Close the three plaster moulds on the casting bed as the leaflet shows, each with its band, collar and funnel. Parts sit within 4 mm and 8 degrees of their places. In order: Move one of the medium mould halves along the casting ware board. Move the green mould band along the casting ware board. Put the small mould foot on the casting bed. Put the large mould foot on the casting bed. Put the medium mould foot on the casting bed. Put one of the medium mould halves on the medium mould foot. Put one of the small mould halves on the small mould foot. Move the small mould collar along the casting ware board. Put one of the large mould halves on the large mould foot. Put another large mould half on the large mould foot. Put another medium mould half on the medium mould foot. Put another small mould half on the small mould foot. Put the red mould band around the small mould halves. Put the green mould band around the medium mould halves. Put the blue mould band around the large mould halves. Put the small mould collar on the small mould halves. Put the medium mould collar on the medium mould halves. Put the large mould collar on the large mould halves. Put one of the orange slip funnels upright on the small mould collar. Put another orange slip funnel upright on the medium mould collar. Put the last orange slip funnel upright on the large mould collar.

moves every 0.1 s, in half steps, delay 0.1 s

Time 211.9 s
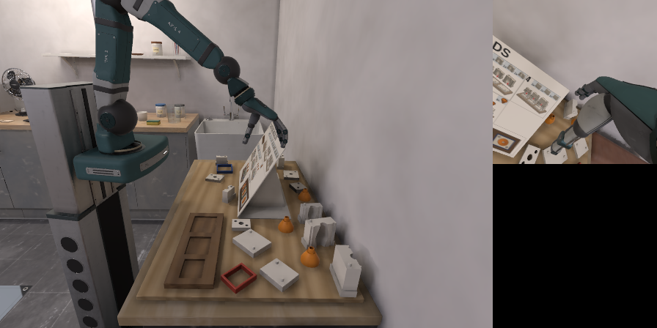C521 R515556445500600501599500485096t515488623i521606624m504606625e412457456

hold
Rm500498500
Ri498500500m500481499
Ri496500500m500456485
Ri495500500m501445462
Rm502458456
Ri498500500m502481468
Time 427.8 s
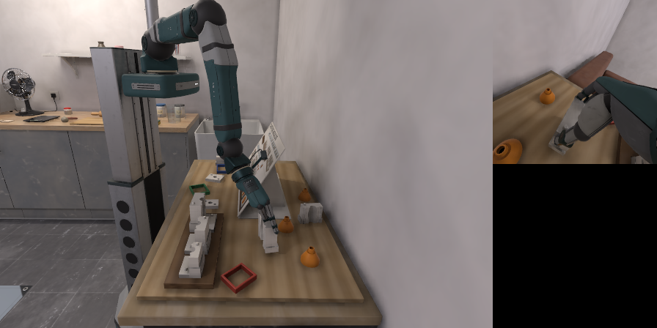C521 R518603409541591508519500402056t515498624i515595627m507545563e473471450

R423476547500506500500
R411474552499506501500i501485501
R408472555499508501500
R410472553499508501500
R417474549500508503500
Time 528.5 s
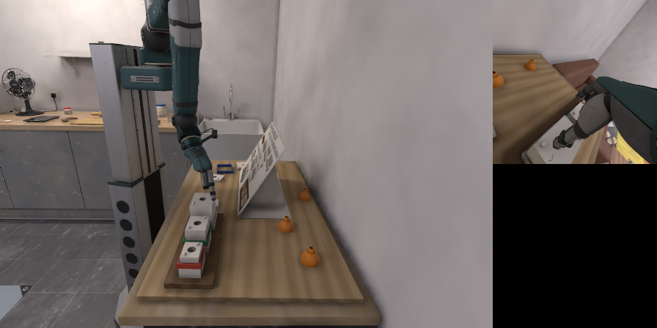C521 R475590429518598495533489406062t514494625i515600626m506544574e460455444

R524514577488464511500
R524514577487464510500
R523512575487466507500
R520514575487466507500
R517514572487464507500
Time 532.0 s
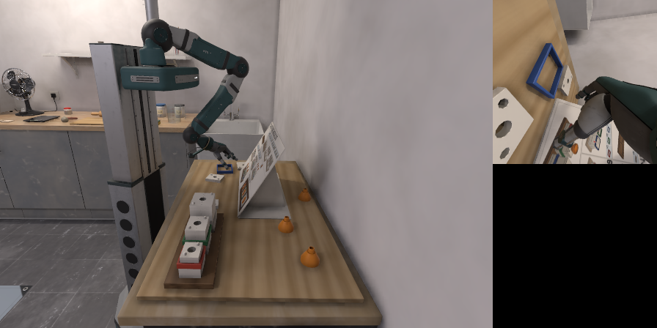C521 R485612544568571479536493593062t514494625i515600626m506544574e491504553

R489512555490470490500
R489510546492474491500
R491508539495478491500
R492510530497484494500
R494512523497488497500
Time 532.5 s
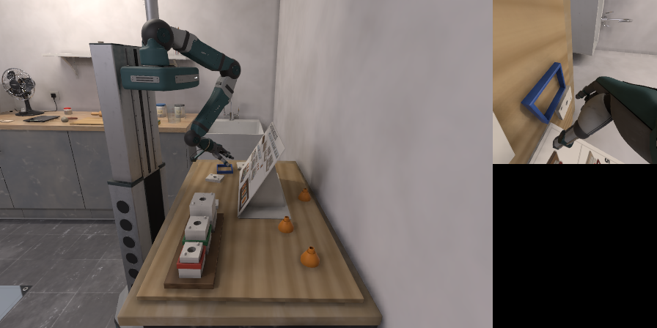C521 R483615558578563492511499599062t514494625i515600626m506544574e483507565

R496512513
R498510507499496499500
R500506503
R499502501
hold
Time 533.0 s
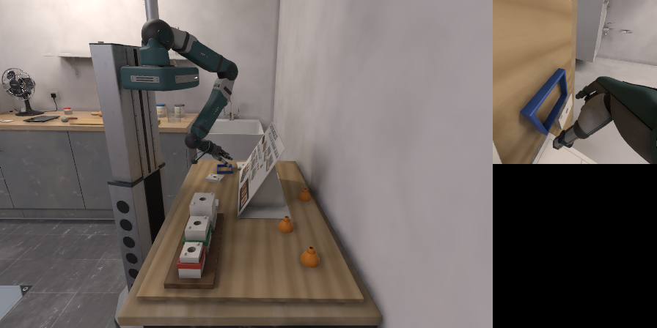C521 R483617561579561496505500600062t514494625i515600626m506544574e480508567

hold
R500514497500498494500t501493498i501506498
R499528496500498492500
R499532496500498494500
R499526499t500498500
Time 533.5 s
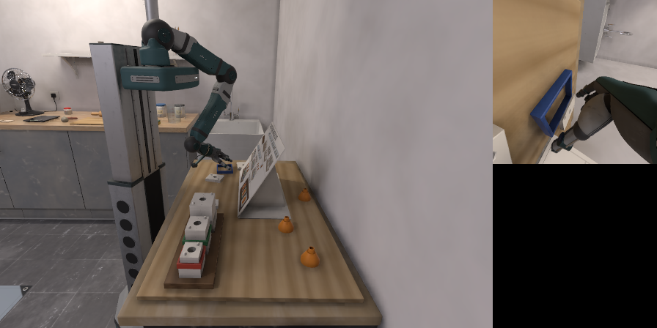C521 R482621561581558497504500600070t515489623i516605624m506544574e479512566

R500520500
R500514500
R500508500
hold
hold
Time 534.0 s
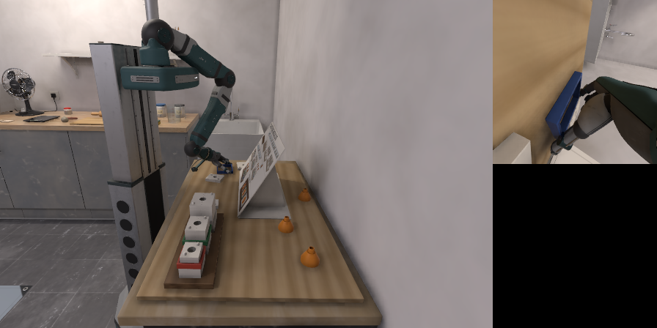C521 R482625561582558497504500600072t515488623i516606624m506544574e477516565

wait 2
Rt500509502i499489502
R500502500
Rt500505501i499495501
Rt501507502i500493502m500500499
Rt502512503i501489503m500500497
Rt502514503i501486503
Rm500500497
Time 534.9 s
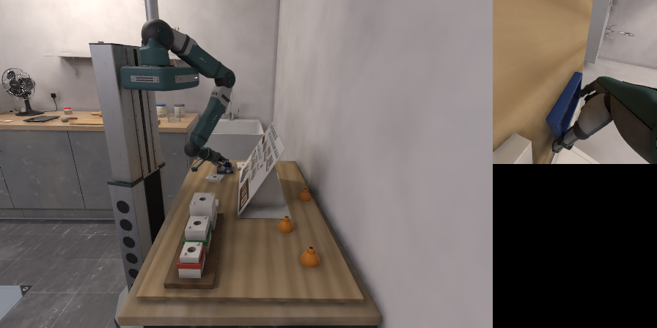C521 R482625561582558497504500600067t514491624i515602625m506544573e477516565

R500502500m500500497
Rm500500497
Rm500500497
R497502500t502512503i501488503m500500497
R482500498500496500500t502509502i500490502m500500497
R468500498500492500500t502508502i500492502m500500497
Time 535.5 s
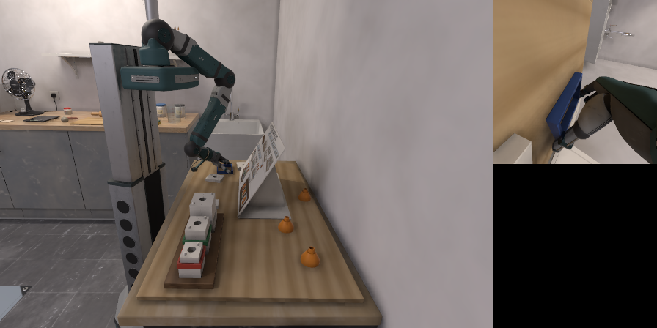C521 R482625561582558497503500600066t513491624i515601625m506544567e477517565

R472500499500494506500t503507502i501493502m500501498
R486500500500502511500t502507502m500501500
R497500500501508518500t502506502i501494502m500500502
R503498500501512524500
R504498499502518528500m500499502
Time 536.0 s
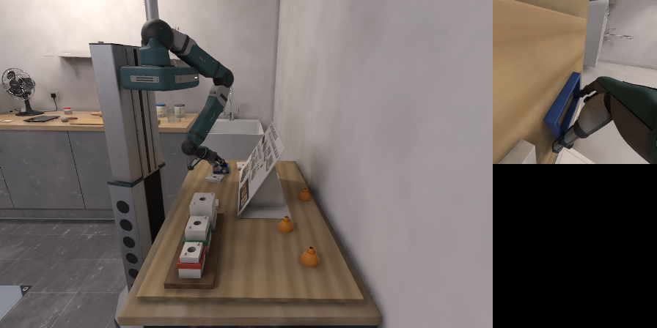C521 R477625561577564498502500600068t513490624i515602625m506545565e476515567

R504498496502522531500m500499502
R506498494505524531500i500494501
R506498494505524531500t503506501m500500502
R506496494505526528500
R504496493507526527500
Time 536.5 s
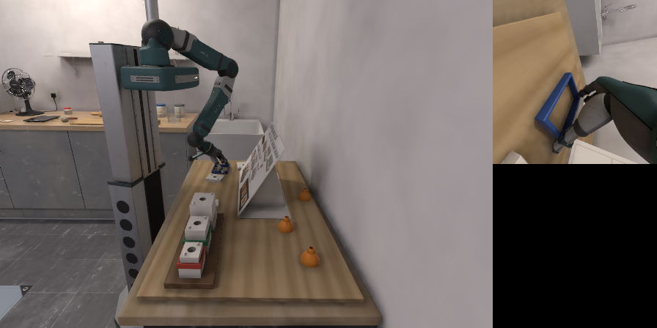C521 R477625560556582488521500598067t514490624i515602625m506543568e481505568

R503498494509528524500t500505501
R502498493509530524500t499505502
R503498492511530523500
R503498492510530521500m500500501
R503498492511530520500
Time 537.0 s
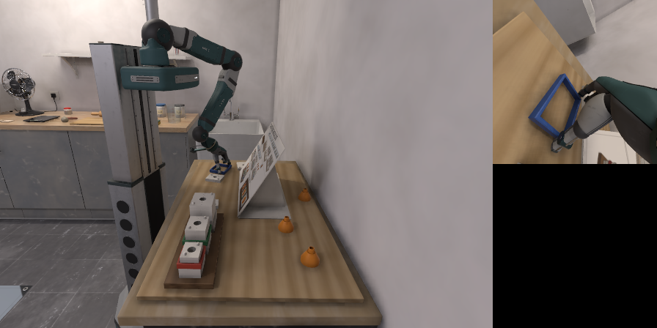C521 R477625558532593484546500589067t515490624i515601625m506544569e485498566

R500498492512530519500
R499498490514532517500
R499498490512532516500
R499500490514532514500
R497500491515532513500
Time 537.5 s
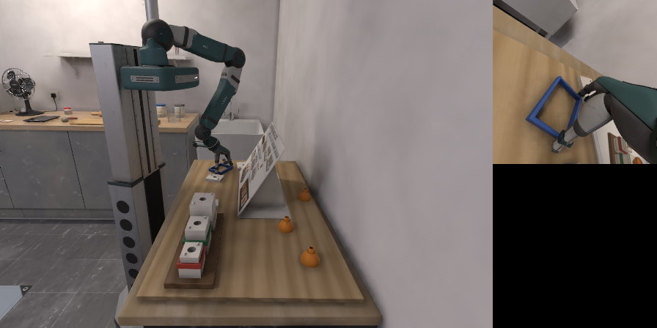C521 R477625556512599489569500573067t515490624i515601625m506544570e489495562

R497500491515532513500
R497500491517532512500
R496500490518532510500
R495500489518532510500
R493500490518532510500
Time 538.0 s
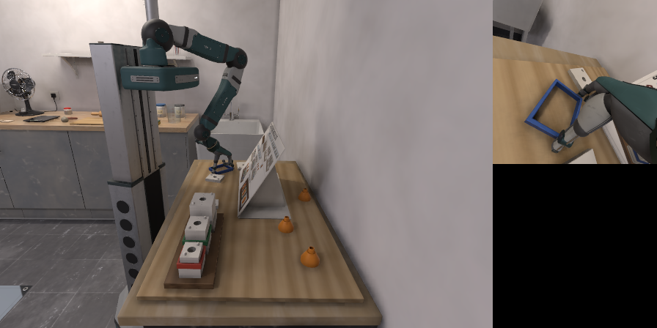C521 R475625554499600502587500549067t515490624i515601625m506544570e491496559

R495500491520532509500
R495500491520530506500
R492500491521530505500
R492502491521530505500
R493502493523528503500
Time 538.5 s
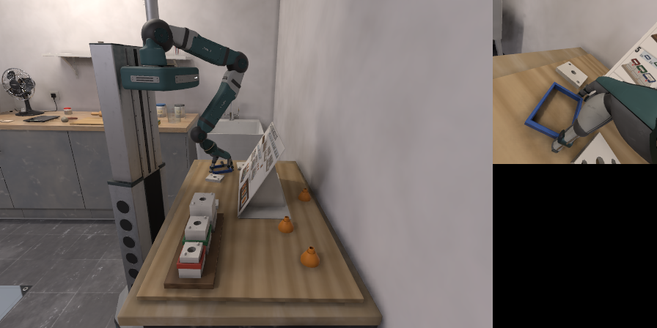C521 R473625553495598521597500523067t515490624i515601625m506544570e491500555

R493502496518524502500
R493502496517520500500
R494502494514516500500
R496500496511512500500t499505501i501496501
R497500497507508499500
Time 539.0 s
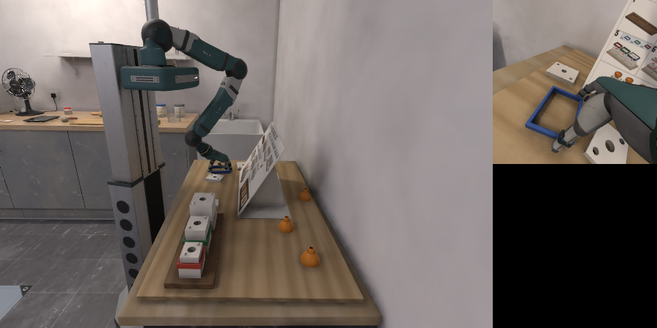C521 R472625552499593538600500502067t515491624i515601625m506544570e490506553

R499502499504504499500
R500502500503502500500
R500500500
hold
hold
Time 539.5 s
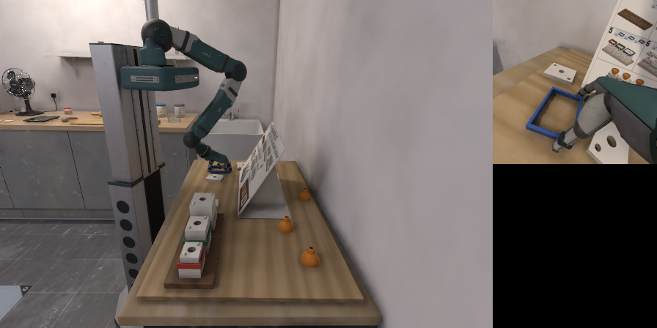C521 R471625552501591542600500498066t514491624i516601625m506544570e490508553

Rt501507502i500492502
Rt501519503i500482503m500500499
Rt502532503i501469503m500500498
Rt502540502i501462501m500500497
Ri501461501m500500497
R501498499t502539501i501461500m500500497
R501486499m500500497
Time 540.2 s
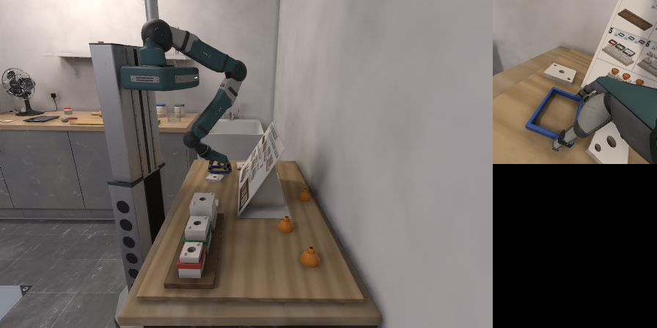C521 R471625552501591541600500498064t514492624i516599625m506544567e490508553

R501472496500502500500m500500497
R504464487500506500500
R510462476500512500500
R518464461500520500500m500501499
R522466445501528499500
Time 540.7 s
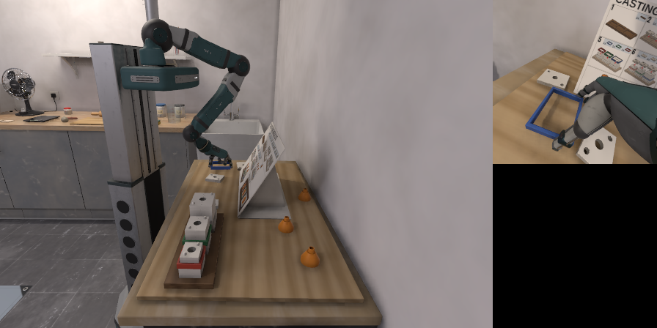C521 R473617548503591541600500492064t515492624i515599625m506544564e493503550

R524468433501534499500
R524466427500536500500
R521466424500538500500
R520466423500538500500
R518468421500538500500
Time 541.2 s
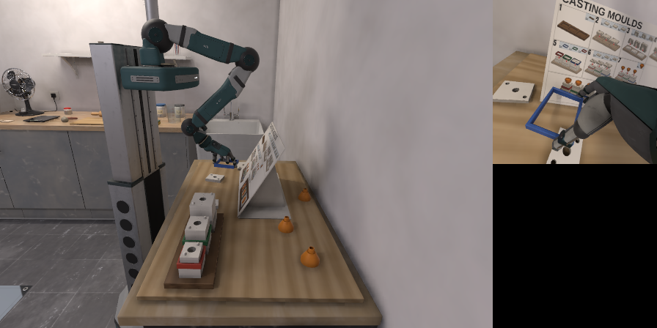C521 R479608530516591539592500461064t515492624i515599625m506545563e502496528

R514468420500538500500
R510468418500538500500
R509470417500538500500
R504476415500538500500
R502480412500538500500
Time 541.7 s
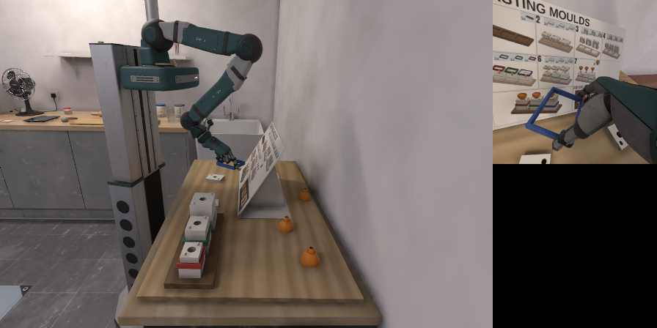C521 R483600509528591532574501432064t515492624i515599625m506545563e503488499

R497484411500538500500
R495486408500536500500
R489486405500536500500
R486484402500538500500
R479482401500538500500
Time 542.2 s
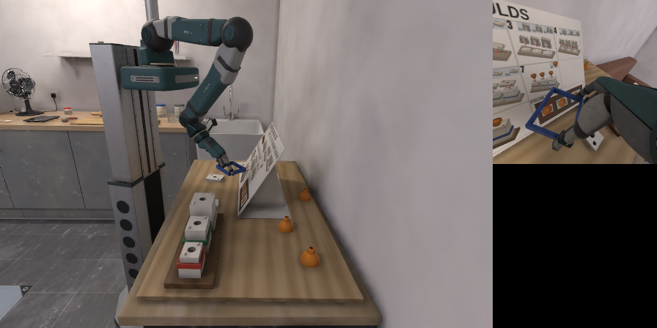C521 R482596485537590521546501411064t515492624i515599625m506545563e493479472

R474480400500538500500
R469480399500536500500
R465482400500536500500
R459486400499534501500
R454492403499532501500
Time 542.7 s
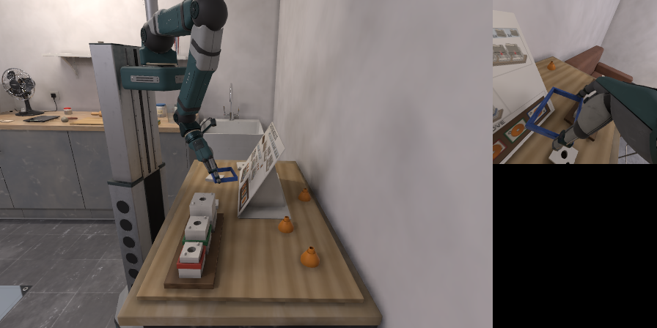C521 R475591459542590508515502401064t515492624i515599625m506545563e474468451

R452498410500530500500
R455500421500528500500
R459498434499522499500
R461500448499518501500
R470504463499514501500
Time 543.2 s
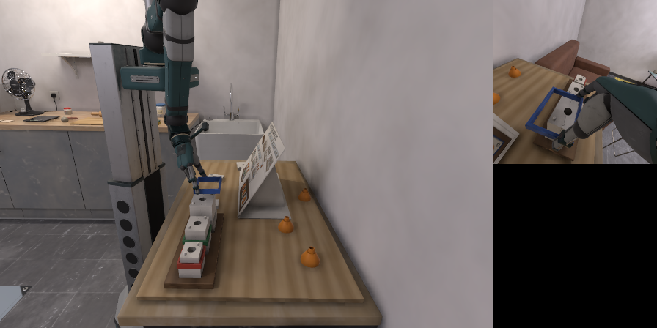C521 R464590438543590498490502400064t515492624i515599625m506545563e456462440

R479508473500510500500
R489510486
R493508493
R496506499
hold
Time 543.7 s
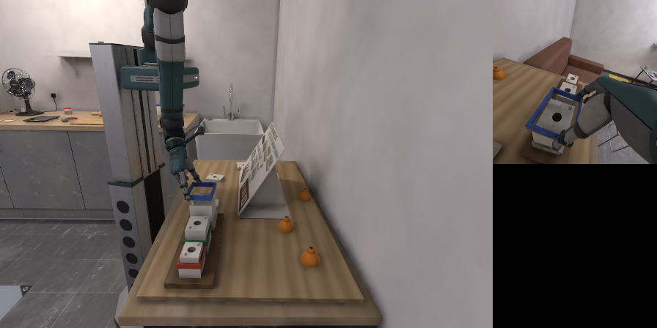C521 R460592433543590495484502401064t515492624i515599625m506545563e450462437

hold
hold
R501510499500498503500
R504520499500496503500
R506520497500494503500
R504516499500496503500
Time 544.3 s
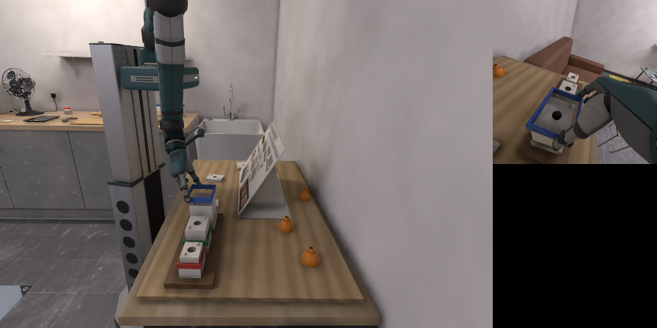C521 R461595433542591496486502401064t515492624i515599625m506545563e450464437

R503512500500498503500
R500510500501498501500
R500508500
R500508500
R500510500t500540501i502463500
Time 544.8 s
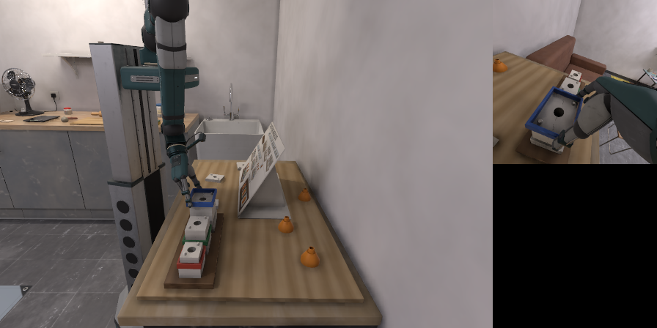C521 R461598433540592497488502401064t515492624i515599625m506545563e451467437

R500510500
hold
hold
hold
R499512501
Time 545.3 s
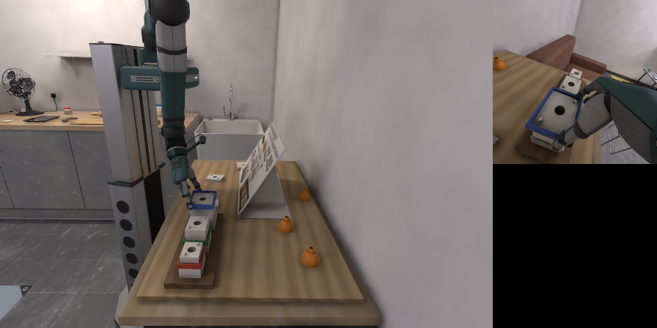C521 R461600433540592497488502401064t514492624i516599625m506545563e451469437

R499522501
R500526500
R500522500
R500518500
R499512499
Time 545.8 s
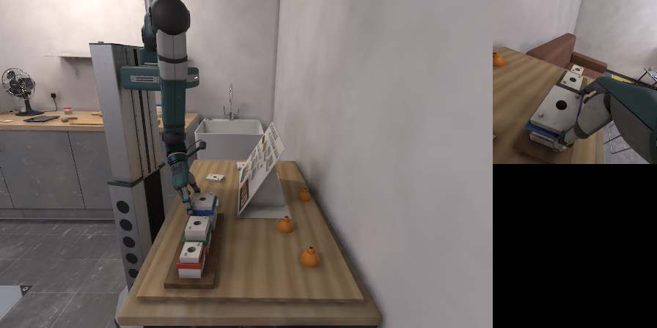C521 R461605433540592497488502401064t514492624i516599625m506545563e451474436

R499508499
hold
hold
R500502500
Rt501530503i500472502
Rt500510502i500491502
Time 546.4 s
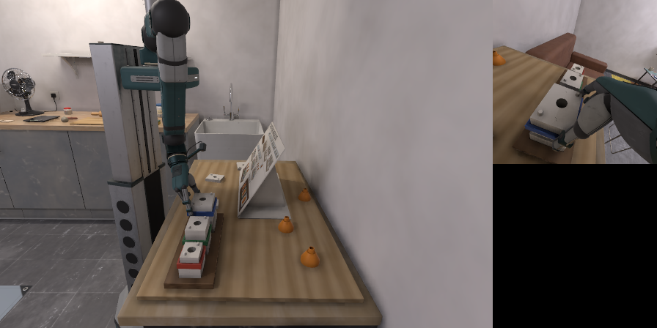C521 R461606433540592497488502401064t514492624i516599625m506545563e451475436

Rt500499500i500501500
Rt500497500i500503500
Rt500497499i500504499
R500500500
hold
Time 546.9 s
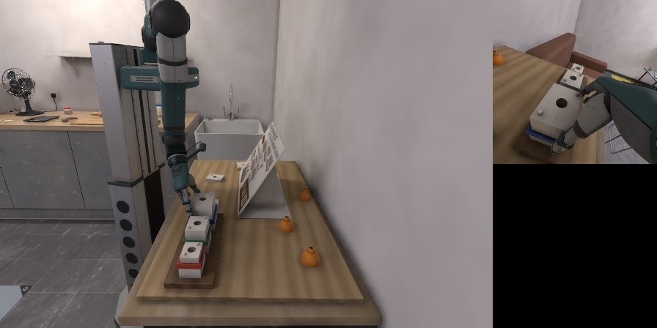C521 R461606433540592497488502401071t514488623i516603624m506545563e451475436

hold
Ri500501500m500499504
Rt501501501m500498507
Rm500499509
hold
Ri499500500
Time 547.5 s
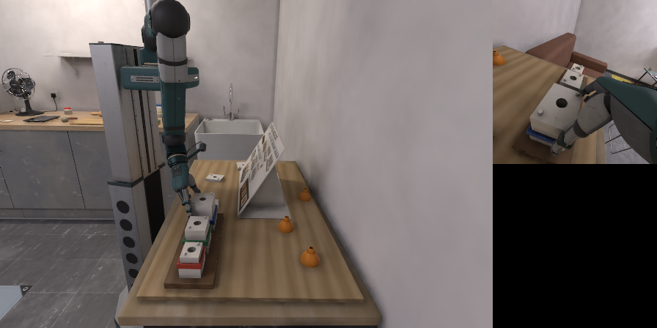C521 R461606433540592497488502401072t515487623i516605624m506543571e451475436

Ri499499500
R500498500
R500496500
hold
R500498500t500501500
hold
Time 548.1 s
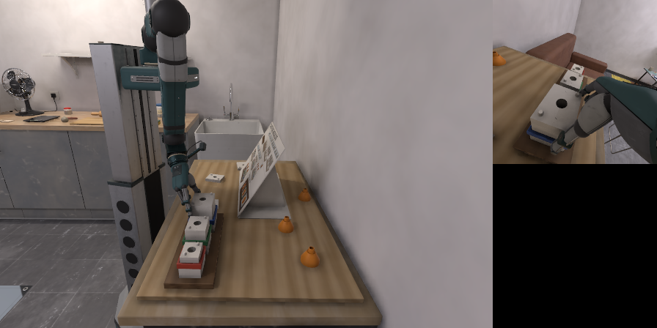C521 R461606433540592497488502401070t515488623i515604624m506543572e451475436

hold
hold
Rt500499500
Rm500500501
hold
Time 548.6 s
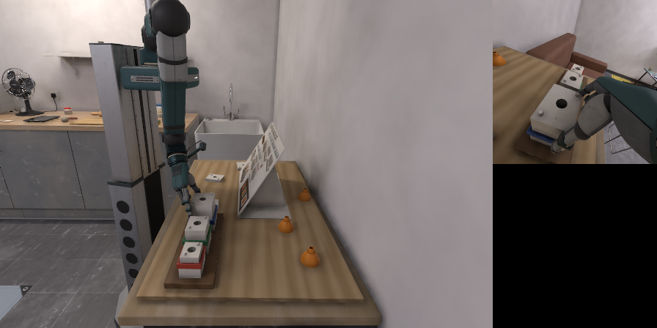C521 R461605433540592497488502401070t515488623i515604624m506543573e451475436

Rm500500501
Rm500500501
R500490500
R500476500
R500460500
R500448500
R500450503497496503500
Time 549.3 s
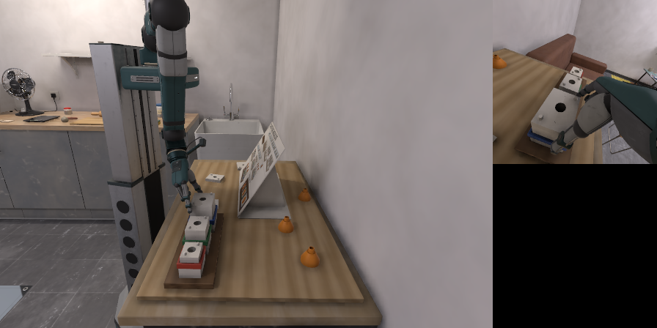C521 R461601433540592497488502401070t515488623i515604624m506543574e451470436

R503464509496490507500
R505480514494484508500
R508490517493478513500
R508496523490474515500
R508498526488470517500
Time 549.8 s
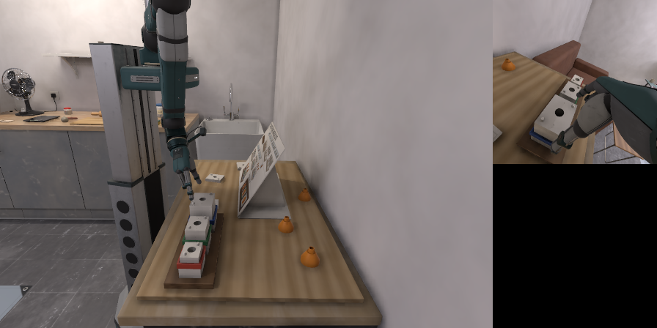C521 R462593436534594497499497400070t515488623i515604624m506543574e452462438

R508500528487470518500
R508502528487468518500
R509502527487468518500
R509502527487468518500
R508502528486468517500
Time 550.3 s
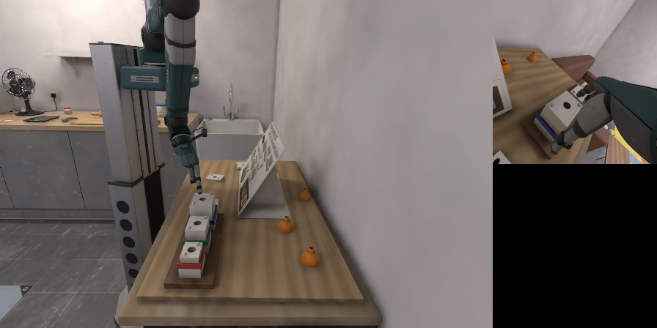C521 R463593442519598493528488405070t515488623i515604624m506543574e458464440

R508502528486470517500
R508502528486470517500
R508502528486468517500
R508504528486468517500
R508504528486470517500
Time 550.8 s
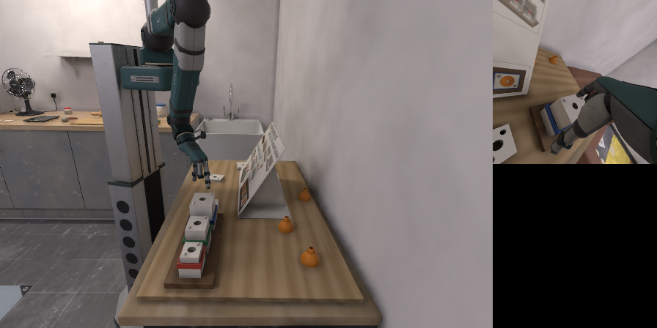C521 R464593449506598484556483419070t515488623i515604624m506543574e464468443

R508508528486470517500
R507514530484468515500
R507522527484468515500
R505528528484468515500
R505532528484470515500
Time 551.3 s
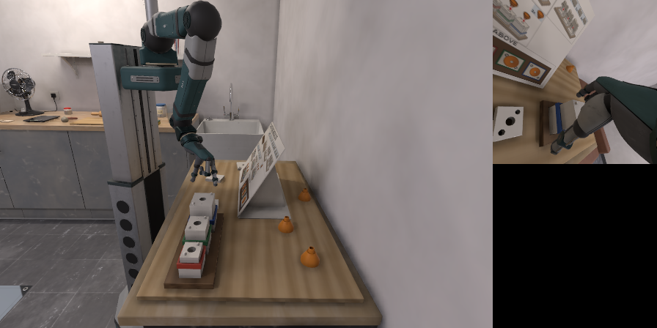C521 R466596456498595470579483440070t515488623i515604624m506543574e471475447

R505532528483470514500
R505532528483468514500
R505534528481468515500
R505534528483468514500
R505532528481470512500
